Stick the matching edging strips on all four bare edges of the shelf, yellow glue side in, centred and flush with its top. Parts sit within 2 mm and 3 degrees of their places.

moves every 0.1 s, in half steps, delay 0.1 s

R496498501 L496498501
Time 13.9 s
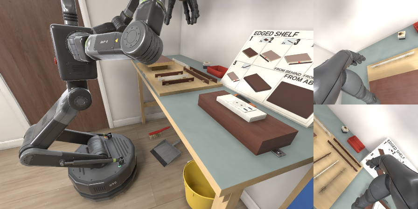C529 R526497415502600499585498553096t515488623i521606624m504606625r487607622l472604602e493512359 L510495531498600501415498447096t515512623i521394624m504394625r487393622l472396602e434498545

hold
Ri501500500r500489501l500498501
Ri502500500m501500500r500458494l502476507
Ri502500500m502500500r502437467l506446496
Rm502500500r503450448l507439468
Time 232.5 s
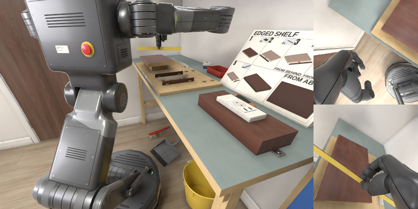C529 R505530497502599516502484599000t515540624i523553625m506552626r490543556l478542551e568496419 L440529532496576435498435424018t517476606i517430608m507457574r490460566l478461560e377492496

L496500501 B509524460
B511528454
B512532447
B514535441
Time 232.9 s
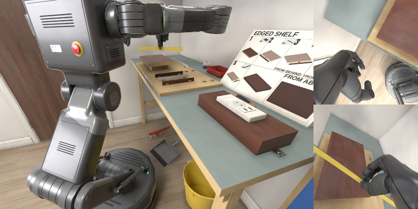C529 R508530495504599516513484598000t515540624i523553625m506552626r490543556l478542551e561496410 L446529537489576436489435425018t517476606i517430608m507457574r490460566l478461560e380492508

B516538435
B518541430
R498498500 B518543427
B519545424
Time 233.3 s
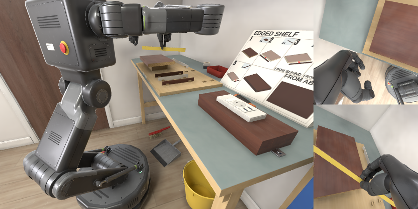C529 R512530490507599515534484593000t515540624i523553625m506552626r490543556l478542551e544496394 L461529544475576440474435429018t517476606i517430608m507457574r490460566l478461560e392492532

B521548419
B521550416
B521550415
B522550415
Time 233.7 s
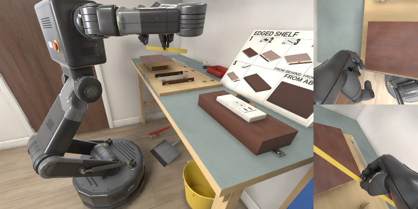C529 R515530484510599513552484584000t515540624i523553625m506552626r490543556l478542551e529496384 L477529548463576446459435436018t517476606i517430608m507457574r490460566l478461560e405492549

B522550415
B522551414
B522549416
B522548417
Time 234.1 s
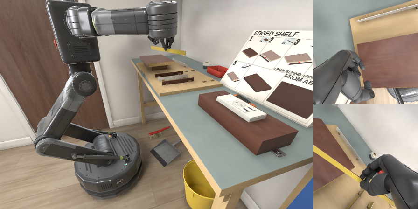C529 R517530476513599509574484566000t515540624i523553625m506552626r490543556l478542551e500496376 L498529548450576459443435450018t517476606i517430608m507457574r490460566l478461560e432492570

B521548418
B519546423
B519544425
B518541430
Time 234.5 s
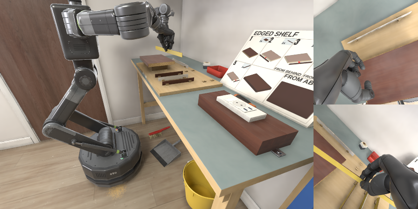C529 R517530469515599506587484547000t515540624i523553625m506552626r490543556l478542551e477496375 L515529543441576472433435465018t517476606i517430608m507457574r490460566l478461560e456492580

B516539434
B514535441
B513533445
B511528453
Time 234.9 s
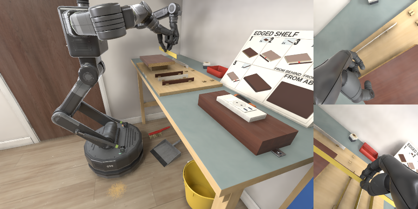C529 R516530463516599503594484529000t515540624i523553625m506552626r490543556l478542551e459496379 L528529536437576483427435478018t517476606i517430608m507457574r490460566l478461560e476492584

B509525459
B508520467
B506516473
B504511481
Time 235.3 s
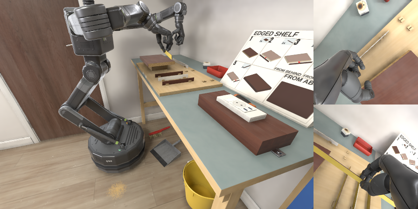C529 R514530460516599501597484518000t515540624i523553625m506552626r490543556l478542551e450496382 L535529531436576491425435487018t517476606i517430608m507457574r490460566l478461560e488492584

B503507488
hold
hold
hold
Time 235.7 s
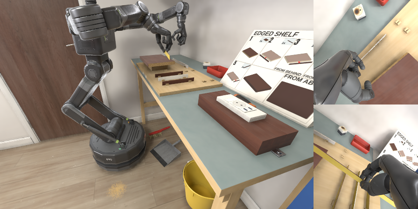C529 R514530459516599501598484515000t515540624i523553625m506552626r490543556l478542551e448496383 L537529530435576492425435489018t517476606i517430608m507457574r490460566l478461560e491492584

hold
hold
R502498510
R515502542502500498500
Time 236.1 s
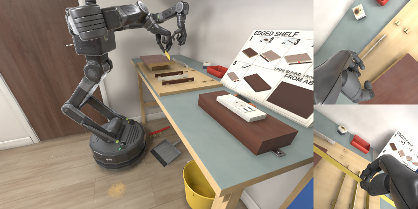C529 R514530458516599501597484515000t515540624i523553625m506552626r490543556l478542551e448496383 L537529529435576492425435489018t517476606i517430608m507457574r490460566l478461560e491492584

R529508580505498495500
R538512605507498493500
R537514611504498491500
R533512612504498489500
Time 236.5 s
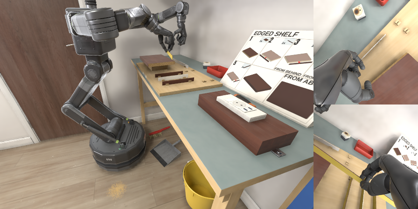C529 R520532473519598504597481516000t515540624i523553625m506552626r490543556l478542551e462499394 L537529529435576493425435489018t517476606i517430608m507457574r490460566l478461560e491492584

R527514613503496487500
R521516614503494485500
R517516613501494484500
R513514612501492484500
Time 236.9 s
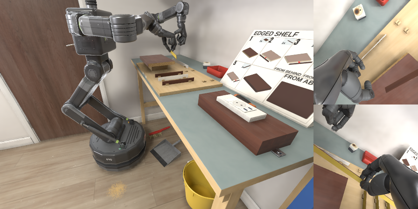C529 R525535493525597506595474518000t515540624i523553625m506552626r490543556l478542551e472502407 L537529530435576493425435489018t517476606i517430608m507457574r490460566l478461560e491492584

R507514613500490482500 L495498505499500504500
R503512614500488480500 L481494524500498529500e502486489
R499514613499488478500 L466494546499494555500e502478481
R497516607499488478500 L470518561494486560500e505490487
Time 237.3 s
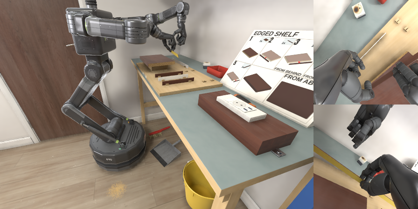C529 R527538514536593508590463523000t515540624i523553625m506552626r490543556l478542551e481505424 L536529531431572492429430489018t517476606i517430608m507457574r490460566l478461560e491491584

R497522593500488482500 L483554565490482551500e504524497
R496530570501490485500e514486556 L496580558489480535500
R496540542500492490500e512454540 L498584541492482520500
R497526515e508452521 L490568520495488507500
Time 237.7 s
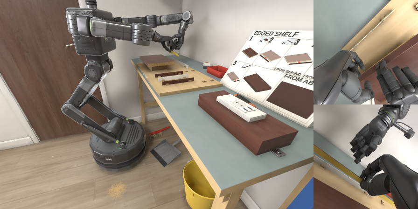C529 R527544534547588511582452531000t515540624i523553625m506552626r490543556l478542551e485505441 L532539544411541478461409488018t517476606i517430608m507457574r490460566l478461560e491496584

R496510501 L480548504
L483526495
hold
L498500498500500500500
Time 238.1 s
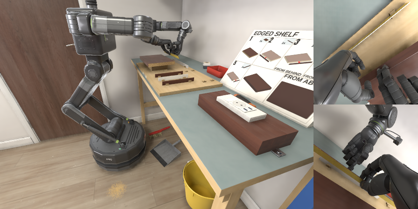C529 R527546535548587512581451532000t515540624i523553625m506552626r490543556l478542551e485502442 L530547545412539475462408488018t517476606i517430608m507457574r490460566l478461560e490500588

hold
hold
hold
hold
R497498495 L497496495
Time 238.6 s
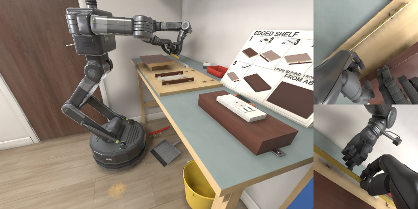C529 R527546535548587512581451532000t515540624i523553625m506552626r490543556l478542551e485502442 L530548545412539475463408488018t517476606i517430608m507457574r490460566l478461560e490500588

hold
R497498495
Rt500509497i500495498m500493496
hold
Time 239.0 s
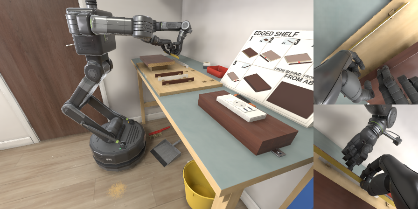C529 R527546535548587512581451532000t515540624i523553625m506552625r490543556l478542551e485502442 L530547544412539475463408488018t517476606i517430608m507457574r490460566l478461560e490500588

hold
L491500498
L483504497
L479508496
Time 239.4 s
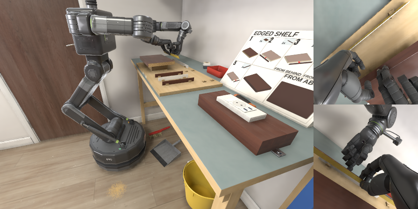C529 R527546535548587512581451532000t515540624i524552625m507552625r490543556l478542551e485502442 L528548544412539475463408488018t517476606i517430608m507457574r490460566l478461560e489501589

L478508494
L480510494500498500500
L480508494
L487504497
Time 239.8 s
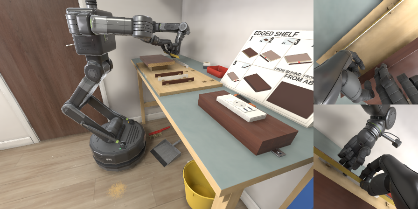C529 R527546535548587512581451532000t515540624i524552625m507552625r490543556l478542551e485502442 L525550544412539474463408488018t517476606i517430608m507457574r490460566l478461560e488502593

hold
hold
L497500496
Lt500497499i500503499m500500499r500500499l501500499
Lt500498500i500502500m500499500r500499500l501500500
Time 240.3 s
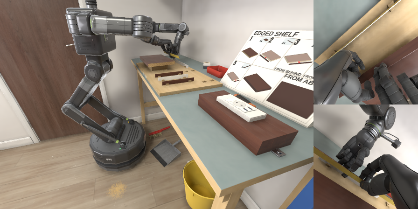C529 R527546535548587512581451532000t515540624i524552625m507552625r490543556l478542551e485502442 L524551544412539474463408488018t517476606i517430608m507457574r490460566l478461559e487503594

L498498498t500495500i500505500r500500501
Li500504500m500500501r500500501
Li500505500
Li500505500
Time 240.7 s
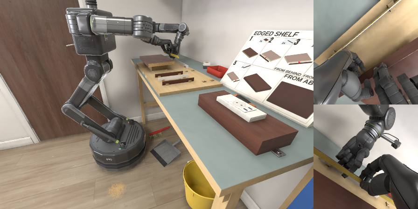C529 R527546535548587512581451532000t515539624i524552625m507552625r490543556l478542551e485502442 L524551543412539474463408488011t517471606i517435608m507456574r490460566l479461559e487503594

Rt501510497i499496499 Lt500502500i500501500
Lt500499499i500502499m500500498r500500498l500500499
Lm500500497r500500497l500500498
Lt501495498i501504498m500500497r500500497l500500497
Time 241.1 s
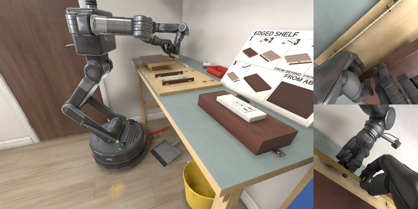C529 R527546535548587512581451532000t515539624i524552625m507552625r490543556l478542551e485502442 L524551544412539474463408488009t517471606i518438607m507457573r490460565l479461559e487503594

Lt501496499i501504499m500500497r500500497
Lm500500497l500499498
Lr500499498
Ll500499499
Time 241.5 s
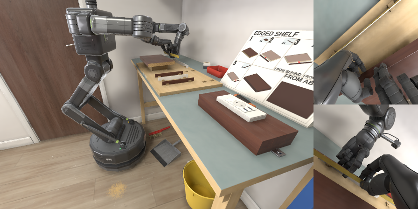C529 R527546535548587512581451532000t515539624i524552625m507552625r490543556l478542551e485502442 L524551544412539474463408488008t517470607i518438608m507456569r490460562l479460556e487503594

L498498498502500500500
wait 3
Rt501505498i499498499m499497498
Rt500501500i500501500m500499500
Rt500499500m500501500
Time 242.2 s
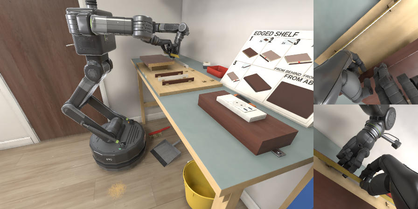C529 R527546535548587512581451532000t515539624i524553625m507552625r490543556l478542551e485502442 L524551544412539474463408487008t517470607i518438608m507457569r490459561l478460555e487503593

Rt500498500i500502500m500502500
Rt500498500i500502500m500502500
Rt500497500i500503500m500503500
Rt500491500i500509500m500510500r500499504l500498503
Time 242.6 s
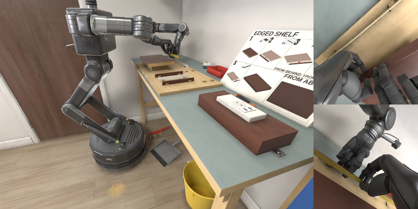C529 R527546535548587512581451532003t515536625i524555625m507554626r490543556l478542551e485502442 L524551544412539474463408487008t518470607i518438608m507457569r490459561l478460555e487503593

Rt500484499i500514500m500514500r500499503l500499503
Rt500481499i500514500m500514500r500498507l501497504
Rt499484498r500499504l501499505 Li501505497m500500499r500499499l500500499
Rt499495500l500500503 Lt500495498i501507497m500499498r500499498
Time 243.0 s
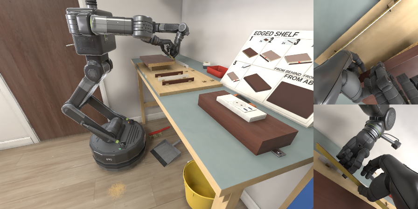C529 R527546535548587512581451532035t515520624i524569625m507569625r490541561l478540555e485502442 L524551543412539474463408487008t518470607i518438608m507457569r490459561l478460555e487503593

Rt500504501m499502500r500500502l500500503 Lt500494497i501508496l500499498
Rt500507501r500500502 Lt500493497m500499498r499499498
Rr500500502
Rr500500502l501500501 Lt500492496i502509496m500500497r500499498l500500498
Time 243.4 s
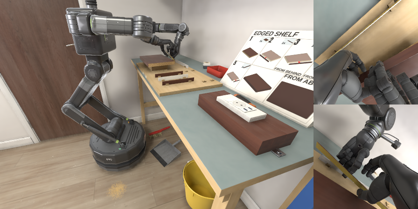C529 R527546535548587512581451532037t515520624i524571625m506572625r490541564l478539558e485502442 L524551544412539474463408487009t518470607i518438608m507455567r490458559l478459553e487503593

hold
hold
R496486499500500502500t500496500i500504500m500504500 L496502499497496505500
R491476498499500506500 L496508499494492509500m500499499r499500499l500499499
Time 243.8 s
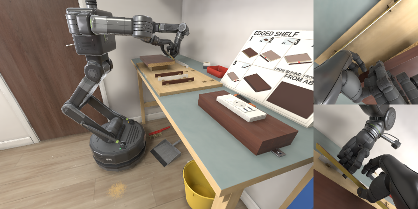C529 R527546535548587512581451532035t515522624i524571625m506572625r490541565l479539559e485502442 L524551544412539474463408487008t518470607i519438608m507455564r490457557l478459552e487503593

R483476497499502515500 L496512499492490512500
R474484495497502523500 L496512499492490512500
R466492495496502531500 L494512499492492512500
R464496495497502535500 L492512500492492512500
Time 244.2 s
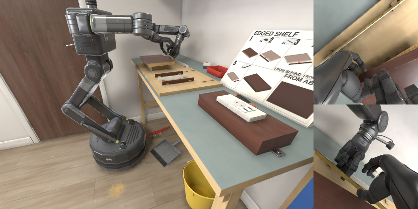C529 R523543534538592510586461532043t515518624i524575625m506576625r490541566l479539559e485497441 L524553543411531467471405490009t518470607i519438608m507454563r489457556l478458551e487506593

R460500496497502537500 L491512498494492509500
R458500494495502538500 L489512496494490509500
R454500495496502540500 L487514495494492509500
R458500494495502536500 L485512495496494509500
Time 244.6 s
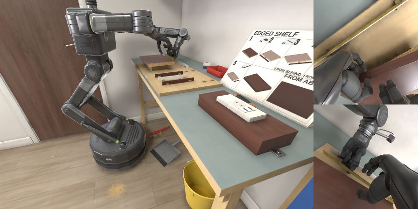C529 R516543534518598508593481531043t515518624i524575625m506576625r490541566l479539559e485496442 L523555543411524461477403493009t517470607i519438608m507454563r489457556l478458551e487509593

R471498496497502525500 L489510496497496505500
hold
hold
hold
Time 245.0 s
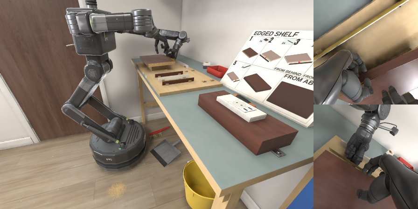C529 R510543533500600505595498530043t515518624i524575625m506576625r490541566l479539559e486495442 L521557542411519458481402495009t518470607i519438608m507454563r489457556l478458551e486511594

R514500499497500513500 L495498497502500502500
R531500500493500526500 L495498497504500501500
R543500499491500535500 L495498497506500501500
R543502499491500535500 L496496499506500501500
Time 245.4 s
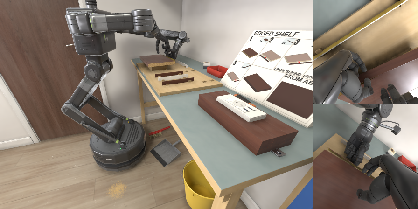C529 R513544533489599502595510530043t515518624i524575625m506576625r490541566l479539559e486494445 L521557542411519458482402493009t518470607i519438608m507454563r489457556l478458551e486511594

R536504499492500530500 L493496497
R526508499493498526500 L493496497504500501500
R516514499495500517500 L496496499504500501500
R510520498498500509500
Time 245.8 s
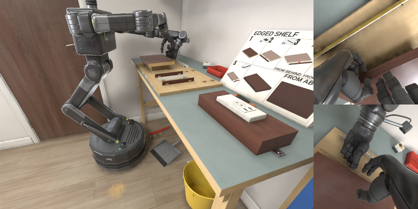C529 R520545533470595496591530529043t515518624i524575625m506576625r490541566l479539559e486495452 L520557542411520459483402490009t518470607i519438608m507454563r489457556l478458551e486511594

hold
hold
R498498498
hold
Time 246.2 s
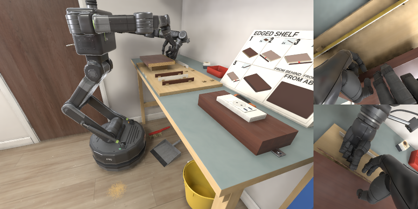C529 R521548533468595495590532529043t515518624i524575625m506576625r490541566l479539559e486497453 L520557542411520459483402489009t518470607i519438608m507454563r489457556l478458551e486511594

hold
R498502498 L495498497
R498504498 L493500495
R496508499 L491500496
R494512499 L491500498
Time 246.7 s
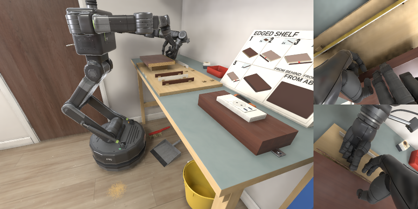C529 R521548533468595495590532529043t515518624i524575625m506576625r490541566l479539559e486497453 L520557542411520459483402489009t518470607i519438608m507454563r489457556l478458551e486511594

R492516500 L493498497
R491516498
R491510498
R489506496
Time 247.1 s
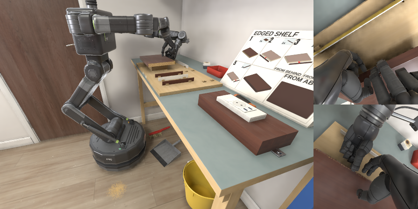C529 R520551534468595495590532529043t515518624i524575625m506576625r490541566l479539559e486498453 L519558542411520459483402489009t518470607i519438608m507454563r489457556l478458551e486511595

hold
hold
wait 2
R496494499
R496492499
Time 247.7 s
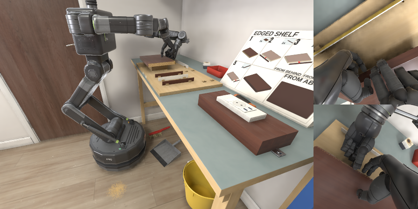C529 R519552533468595496590532529043t515518624i524575625m506576625r490541566l479539559e486499452 L519558542411520459483402489009t518470607i519438608m507454563r489457556l478458551e486511595

hold
R495496497
hold
R495498497
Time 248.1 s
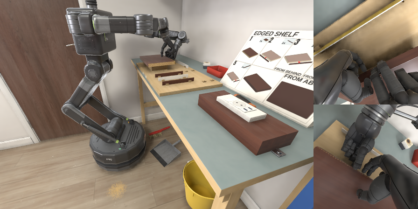C529 R518552533468595496590532529043t515518624i524575625m506576625r490541566l479539559e486499452 L519558542411520459483402489009t518470607i519438608m507454563r489457556l478458551e486511595

R495498497
hold
R495496497
hold
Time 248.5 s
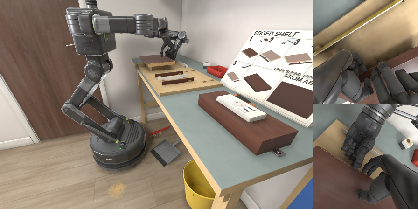C529 R518552533468595496590532529043t515518624i524576625m506577626r490541566l479539559e486499451 L519558542411520459483402489009t518470607i519438608m507454563r489457556l478458551e486511595

Ri499500500
R496498499m500498499
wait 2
Rm501498500
hold
R500498498
Ri500499500
Rm500498500 L496498501
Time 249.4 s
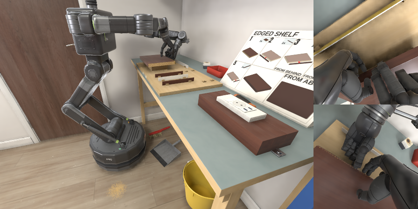C529 R518552533468595495590532529044t515518624i523576625m507576625r490541566l479539559e486499451 L519558542411520459483402489009t518470607i519438609m507454563r489457556l478458551e486511595

hold
Rm499498500
hold
R495498497
hold
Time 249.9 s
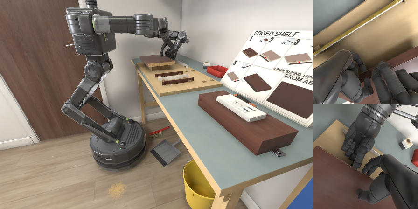C529 R518552533468595496590532529043t515518624i523576625m506576626r490541566l479539559e486499452 L519558542411520459483402489009t518470607i519438609m507454563r489457556l478458551e486511595

hold
Rm500498499
hold
hold
Ri501500500
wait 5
Ri499499500 Lt501496498i500505497
R495498497 Lt500500499i500501500
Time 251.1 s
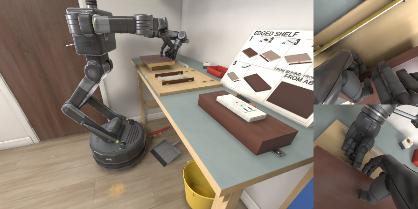C529 R518552533468595496590532529044t515518624i524576625m506576625r490541566l479539559e486499451 L519558542411520459483402489009t518470607i519438609m507454563r489457556l478458551e486511595

Lt500501500i500499500
Lt500502500i500498500
Lt500503500i500495499m500501503r500500502l500501501
Li499497499m500501506r500502504l501503503
